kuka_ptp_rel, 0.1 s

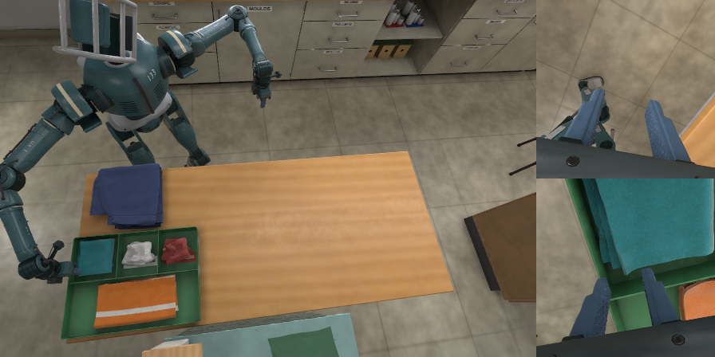R joints 80 73 -96 61 -81 73 20, 440 -593 80, 3 5 -100, 55 83 6, 34. L joints 97 100 -97 121 -91 90 -88, 307 447 175, 1 0 -100, 94 -34 1, 44. Torso joints 412. Base. Camera 938 -159 1323, -25 30 -92, 64 76 8

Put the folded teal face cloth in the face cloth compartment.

R: PTP_REL {A1 -0.30, A2 0.03, A3 -0.03, A4 0.14, A5 0.06, A6 -0.35, A7 0.07}
L: PTP_REL {A1 0.02, A2 0.04, A3 0.02, A4 0.07, A5 0.00, A6 0.03, A7 0.03}
